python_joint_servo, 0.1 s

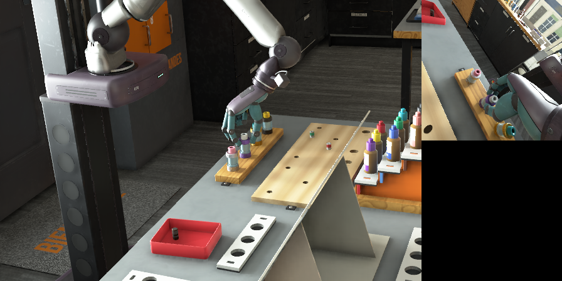R joints -14 54 -22 82 -5 76 144, 508 -81 64, 1 -1 -100, -82 -57 -1, 21, tips 16 29 123, 24 64 124, 5 66 125, -10 40 63, -21 39 57. Torso joints 681. Base. Camera 1265 -1505 733, -48 79 -38, 87 49 -8
arm.servo_j([-0.239, 0.936, -0.379, 1.432, -0.092, 1.320, 2.516])
arm.gripper.move(0.021)
arm.move_thumb(0.016, 0.029, 0.123)
arm.move_index(0.024, 0.064, 0.124)
arm.move_middle(0.005, 0.066, 0.125)
arm.move_ring(-0.010, 0.040, 0.063)
arm.move_little(-0.021, 0.039, 0.057)
torso.move(0.681)
base.move(0.000, 0.000, 0.000)

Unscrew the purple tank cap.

arm.servo_j([-0.337, 0.821, -0.375, 1.668, -0.379, 0.987, 2.246])
arm.gripper.move(0.006)
arm.move_thumb(0.016, 0.040, 0.120)
arm.move_index(0.023, 0.059, 0.124)
arm.move_middle(0.006, 0.060, 0.122)
arm.move_ring(-0.010, 0.040, 0.061)
arm.move_little(-0.020, 0.040, 0.055)
